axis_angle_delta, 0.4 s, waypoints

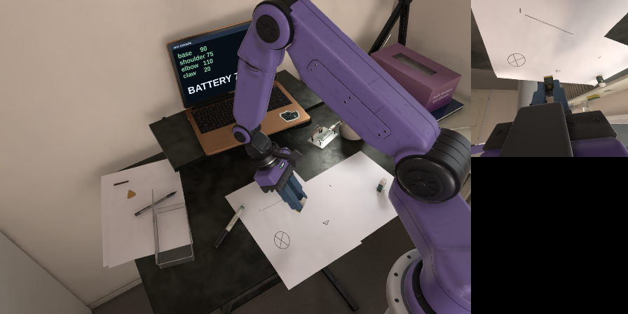R 336 11 84, -49 -29 -82, 51 -86 0, 18. Camera -29 309 737, 63 -27 -73, -48 -87 -9

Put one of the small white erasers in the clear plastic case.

position: 3.9 7.0 0.6; rotation: 0.53 -0.71 0.47 25.2; gripper: 1.2
